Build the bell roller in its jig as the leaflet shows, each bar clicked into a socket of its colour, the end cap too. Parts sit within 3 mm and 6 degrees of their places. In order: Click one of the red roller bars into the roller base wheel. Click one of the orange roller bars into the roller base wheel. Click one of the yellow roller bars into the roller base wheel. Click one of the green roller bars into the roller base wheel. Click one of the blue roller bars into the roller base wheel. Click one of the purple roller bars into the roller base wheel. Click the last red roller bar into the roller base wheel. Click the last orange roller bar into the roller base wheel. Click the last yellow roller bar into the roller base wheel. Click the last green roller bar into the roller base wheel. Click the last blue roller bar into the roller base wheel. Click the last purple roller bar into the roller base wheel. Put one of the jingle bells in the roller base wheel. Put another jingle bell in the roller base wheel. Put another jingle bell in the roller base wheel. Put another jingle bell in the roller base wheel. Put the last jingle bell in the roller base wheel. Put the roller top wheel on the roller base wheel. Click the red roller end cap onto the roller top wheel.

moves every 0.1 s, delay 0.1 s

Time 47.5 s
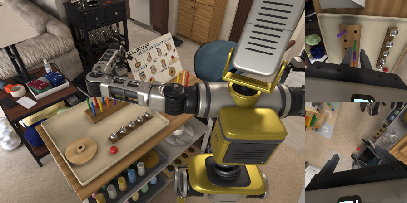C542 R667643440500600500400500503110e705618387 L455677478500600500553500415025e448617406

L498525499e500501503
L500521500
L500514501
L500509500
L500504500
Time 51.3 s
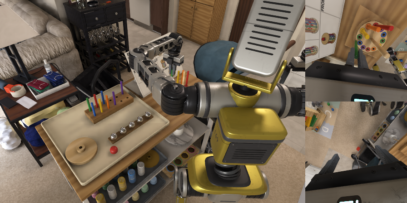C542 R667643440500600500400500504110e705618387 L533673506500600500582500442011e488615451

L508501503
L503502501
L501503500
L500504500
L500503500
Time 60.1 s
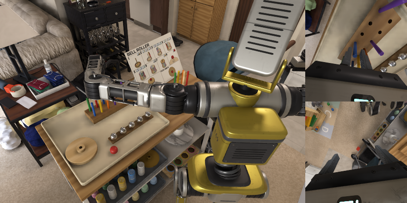C542 R667643440500600500400500503110e705617386 L430687472500600500591500459025e448618403

hold
hold
L500500500500500500475
hold
hold
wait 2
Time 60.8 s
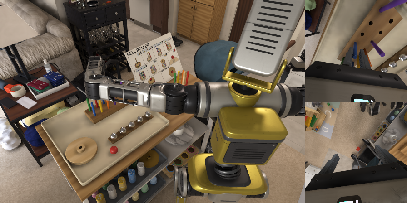C542 R667643440500600500400500503110e705617386 L430687472500600500591500459011e448618403

hold
hold
hold
L501496500
L501490500
L501481500
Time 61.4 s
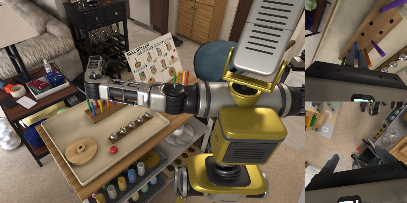C542 R667643440500600500400500503110e705617386 L430685472500600500591500459011e448618403

L501474500
L503471501
L507474502
L514482504500499500500
L523489506500498500500
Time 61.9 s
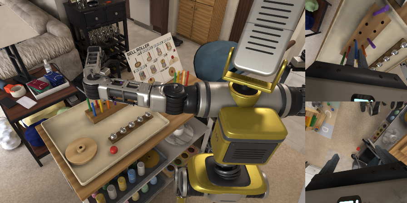C542 R667643440500600500400500503110e705617386 L433672473500600500591500459011e447616402

L534495509499496500500
L542499512500496500500
L547502514500496500500
L549502514500495500500
Re501500500 L550502514500495499500e506497519
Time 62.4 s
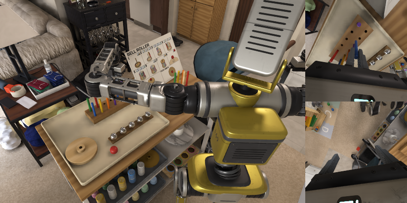C542 R667643440500600500400500503110e705617386 L456672479499600500594501466011e449616407

L550502513500495499500
L550501513500495500500
L550501513500495500500
L550500514500495499500
L550501514500496499500
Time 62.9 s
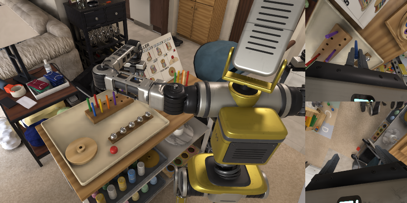C542 R667643440500600500400500503110e705617386 L483672486500600500597500475011e454615420

Re501500500 L549501514500496500500e519497529
L549501515500495500500
L549500515500495500500
L549501514500495500500
L548501513501495500500
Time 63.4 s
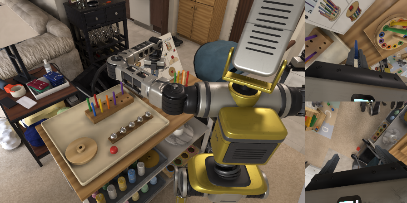C542 R667643440500600500400500503110e705617386 L509673494500600499599500484011e467615436

L545501512501496500500
L539500511500497499500
L534500510500497499500
L527500507500497500500
L520500505
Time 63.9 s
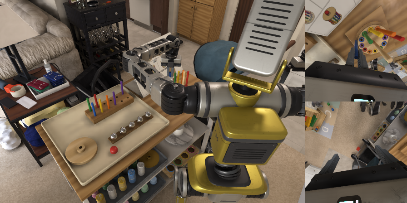C542 R667643440500600500400500503110e705617386 L530673499500600500600500491011e481616447

L513500504500499500500
L508501502
L504503501
L501504500
L500503500
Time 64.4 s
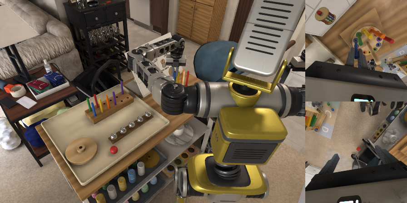C542 R667643440500600500400500503110e705617386 L534674500500600500600500492011e484616449

L500502500
L500501500
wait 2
L500501500
L499504500
L499506499
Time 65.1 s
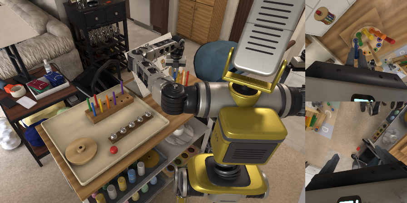C542 R667643440500600500400500504110e705617386 L534675500500600500600500492011e484617449

L499506499
L500505500
L500504500e500498500
L500504500
L501503500
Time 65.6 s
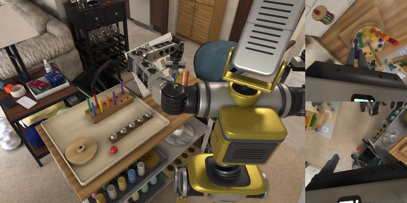C542 R667643440500600500400500503110e705617386 L533678500500600500600500492011e484617449

L500504500
L500504500
L500504500
L500503500
L500502500
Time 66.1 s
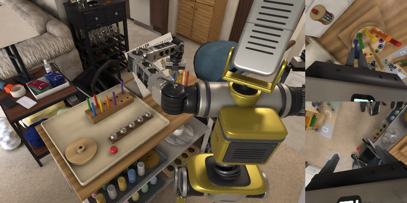C542 R667643440500600500400500503110e705617386 L534680500500600500600500492011e484618449

L500502500
L500503500
hold
L499504500
L499504500
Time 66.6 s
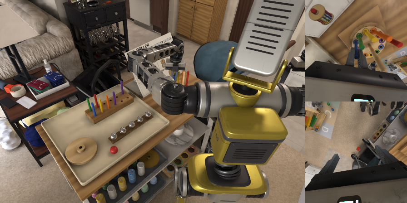C542 R667643440500600500400500503110e705617386 L534680500500600500600500492011e484618449

L499505500
L500506500
L500507500
hold
L500501501
hold
L500501500
hold
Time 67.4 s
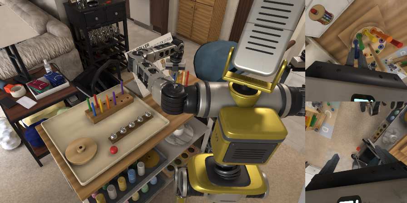C542 R667643440500600500400500503110e705617386 L534680500500600500600500491011e484618449

hold
hold
L499500500
hold
L500499500500499500500
L500498500
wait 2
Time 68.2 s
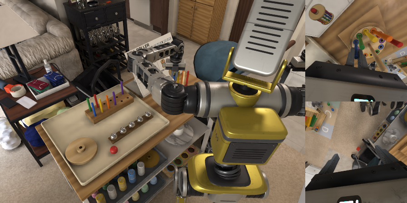C542 R667643440500600500400500503110e705617386 L534680500500600500600500492011e484618448

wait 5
L500500500500500500515
L500500500500500500513
hold
L500501500
hold
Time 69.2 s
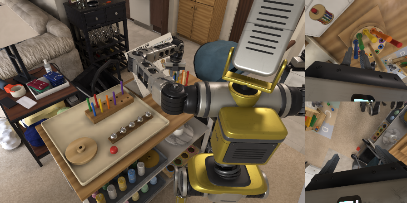C542 R667643440500600500400500503110e705617386 L533680500500600500600500492024e484618449

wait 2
L500496500
L500490500
L500482500
L499477500500501500500
L494477499500504500500
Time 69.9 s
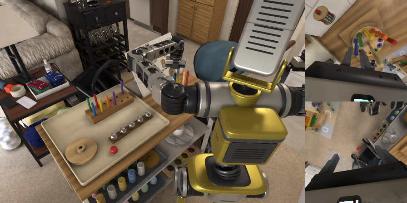C542 R667643440500600500400500503110e705617386 L533673500500600500600500492024e483615448

L488480499500507500500
L481486499500510500500
L477491499500513500500
L473497498500515500500
L470500497500517500500
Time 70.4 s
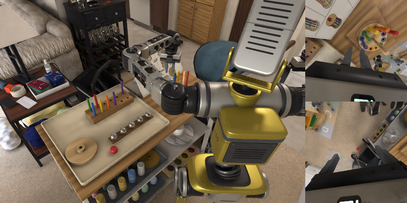C542 R667643440500600500400500503110e705617386 L523667500500600500596500472024e477612444

L469501497500518500500
L469501498500518500500
L469502498500518500500
L468502498500518500500
L468501498500518500500
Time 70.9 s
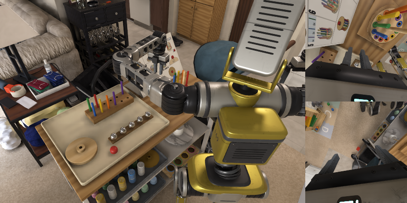C542 R667643440500600500400500503110e705617386 L506667498500600500581500441024e468613437

L469501498500518500500
L469501498500518500500
L468501498500518501500
L468501498500518501500
L469502497500518500500
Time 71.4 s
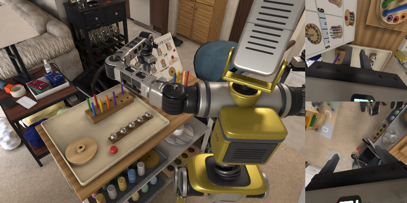C542 R667643440500600500400500503110e705617386 L489668497500600500557500418024e462614430

L469502498500518500500
L469502498500518500500
L469502498500518500500
L469501498500518500500
L468502498500518500500
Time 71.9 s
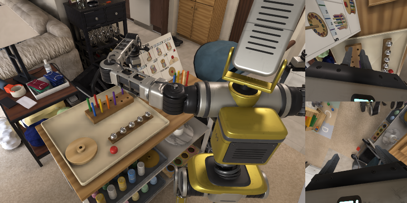C542 R667643440500600500400500503110e705617386 L472669496500600500526500404024e458615425

L469503497500518500500
L472505498500516501500e497499495
L476508499500514501500e498499497
L480512498500512500500
L483517498500510500500
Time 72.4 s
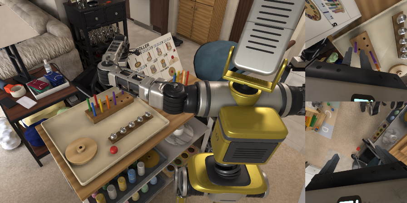C542 R667643440500600500400500503110e705616386 L458672495500600500498500400024e456615423

L488522499500506500500
L494526500500503500500
L498525501
L499521500
L500515500
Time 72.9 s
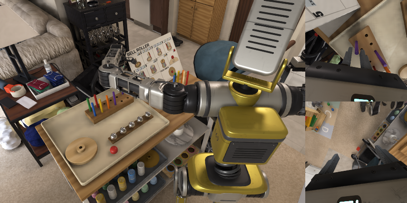C542 R667643440500600500400500503110e705616386 L454685495500600500492500400024e457619423

L500509500
hold
L500501500
L500500500500500500476
hold
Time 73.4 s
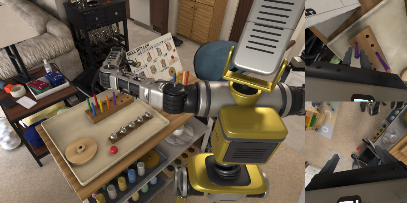C542 R667643440500600500400500503110e705616386 L454687495500600500492500400022e457620424

hold
hold
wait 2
L500496500
L500490500
L500481500
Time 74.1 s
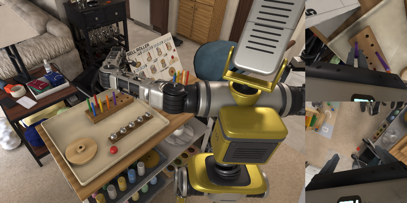C542 R667643440500600500400500503110e705616386 L454685495500600500492500400011e457620423

L501474500
L504472500500501500500
L508474500500503500500
L515481499500505500500
L524489498500508500500
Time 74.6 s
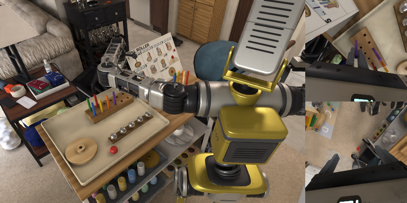C542 R667643440500600500400500503110e705616386 L458672494500600500488500401011e456616422

L534495498500512500500
L542499498500515500500
L547500497499517500500e503497507
Re500503501 L548500496499518500500e505496508
L549501496500518500500
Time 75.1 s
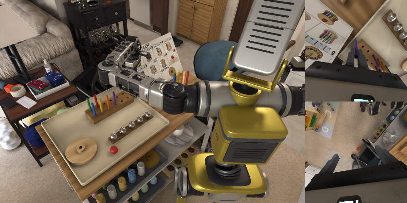C542 R667643440500600500400500503110e705616386 L480671493500600500461500408011e457614425

L549502496500518499500
L550501496500518499500
L550501496500518500500
L550501496500518500500
L549501496500517500500
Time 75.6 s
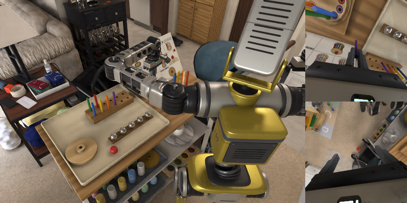C542 R667643440500600500400500504110e705617386 L507672491500600500432500427011e464615433

L547501497500517500500
L544501499500516499500e521498520
L538501502500514499500
L531501504500512500500
L524503505500510500500
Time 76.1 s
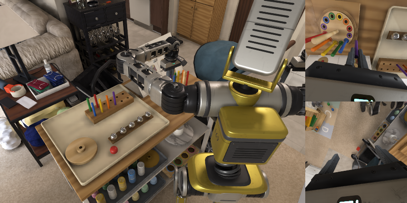C542 R667643440500600500400500503110e705616386 L529672491500600500414500448011e475615443

L518502506500507500500
L512501505500505500500
L508501503
L503503501
L501504501
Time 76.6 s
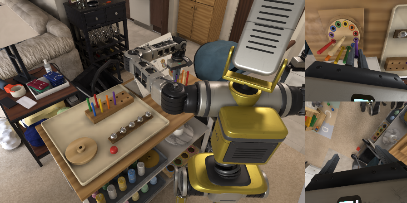C542 R667643440500600500400500503110e705616386 L535673493500600500411500455011e480616446

L499504500
L500503500
hold
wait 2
L499501500
L499503499
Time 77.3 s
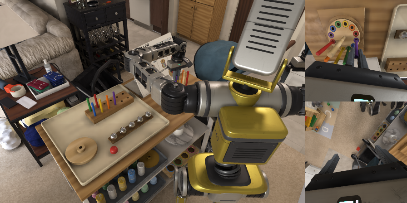C542 R667643440500600500400500503110e705616386 L535675493500600500411500455011e480616446

L499505499
L500506500
L501506500
L501505500500501500500
L500503500
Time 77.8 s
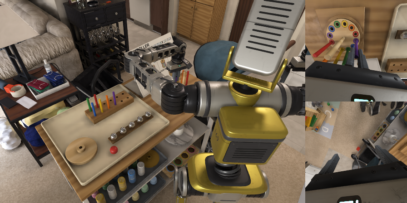C542 R667643440500600500400500503110e705616386 L535677493500600500411500455011e480618446

L500503500
L500503500
L500504500
L500503500
L500503500
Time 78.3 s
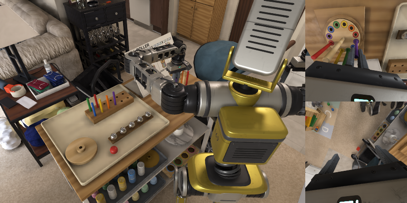C542 R667643440500600500400500503110e705616386 L535679493500600500410500456011e480618446

L500503500
L500503500
L500502500
L499503500
L499504500
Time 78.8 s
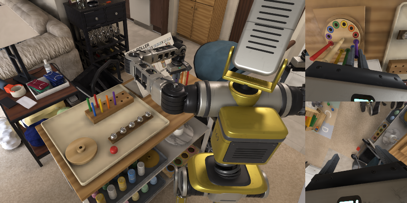C542 R667643440500600500400500503110e705616386 L535680493500600500410500456011e480619446

L500505500
L500506500
L499507500500500500500
L500501501
L500501500
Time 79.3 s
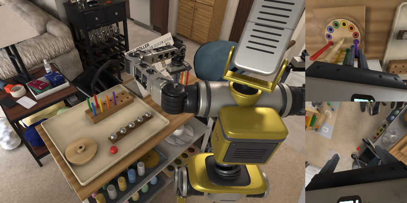C542 R667643440500600500400500503110e705616386 L535680493500600500410500456011e480619446

hold
hold
hold
hold
hold
L500500500
hold
L500499500
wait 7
L500500499500500500515
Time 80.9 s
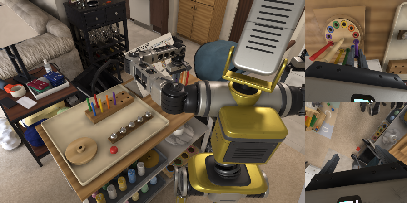C542 R667643440500600500400500503110e705616386 L535680493500600500410500456011e480619446

L500500499500500500513
hold
hold
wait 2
L499496501
L499491501
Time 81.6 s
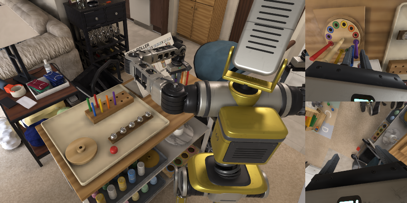C542 R667643440500600500400500503110e705616386 L535680492500600500410500456024e480619446

L500482500
L499476499
L494476498500498500500
L486480496500497500500
L475486494500494500500
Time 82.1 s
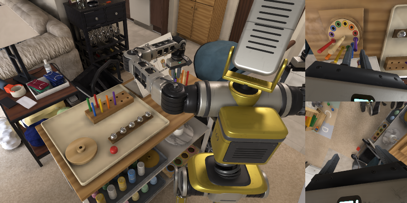C542 R667643440500600500400500503110e705616386 L533670492500600500411500454024e477614445

L465492491500492500500
L457497490500491500500
L452500488500489500500
L450501487499488500500
L449501487499489500500
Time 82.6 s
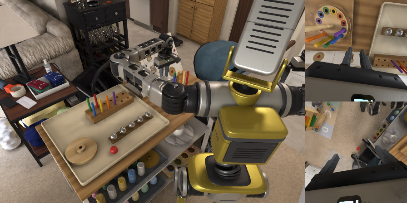C542 R667643440500600500400500503110e705616386 L512667487500600500420500440024e462614431

L449502487500489500500
L448502487500489501500
L449501487500489501500
L450501487499488500500
L451502487499488500500
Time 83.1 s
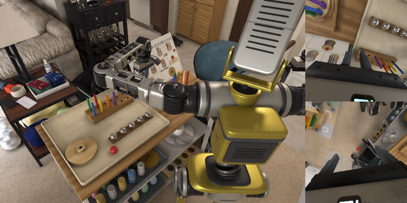C542 R667643440500600500400500503110e705616386 L484667480500600500435500424024e451615413

L451502488500489500500
L450502488500489500500
L449502488500488501500
L449502488500488501500
L450502488500489500500
